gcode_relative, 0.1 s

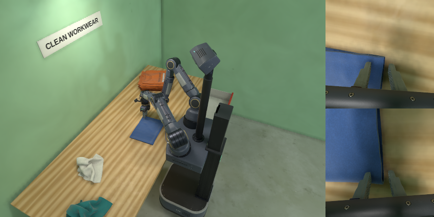R 344 -178 825, -1 14 -99, 7 -99 -14, 34. L 519 -165 825, -1 14 -99, 7 -99 -14, 34. Base. Camera -221 1014 2184, 32 -66 -68, -91 -42 -1

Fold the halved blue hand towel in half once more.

T1 G91 G1 X0.0 Y-0.1 Z-3.5
T2 G91 G1 X0.6 Y0.4 Z-3.1
